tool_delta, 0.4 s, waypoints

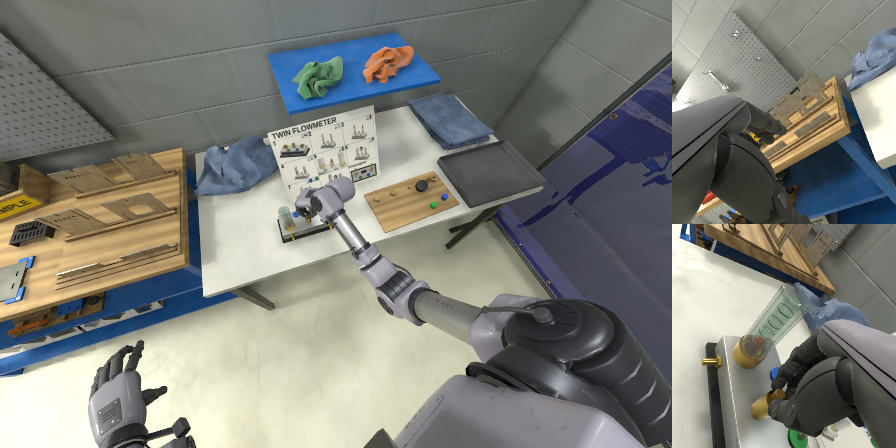R -104 715 418, -6 100 4, -93 -7 36, 4, tips 15 37 124, 22 61 126, 5 52 124, -12 43 56, -28 40 51. L -422 598 -53, -35 88 33, 49 47 -73, 96, tips 15 12 123, 26 -105 124, 5 -106 125, -16 -106 122, -40 -102 103. Base. Head -39 62. Camera 1614, 0 88 47, 100 0 0

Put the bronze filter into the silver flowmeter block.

R501499502500500500530t500485500i501510499m500522500r500499505l501497506 L500500500 B500500500
